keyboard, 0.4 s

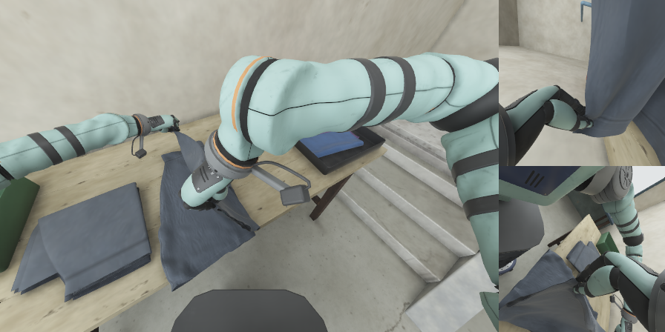R -64 267 139, 1 97 25, -93 11 -36, 0, tips 9 34 105, 16 43 105, 1 42 107. L -271 384 498, 2 79 61, -83 36 -44, 0, tips 13 -32 106, 19 -43 106, 3 -40 107. Base. Head 0 40. Camera 1320, 0 77 64, 100 0 0

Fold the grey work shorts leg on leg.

R> a32 f27 s19 i1 l1 L> a18 f15 s11 i1 e1 l1
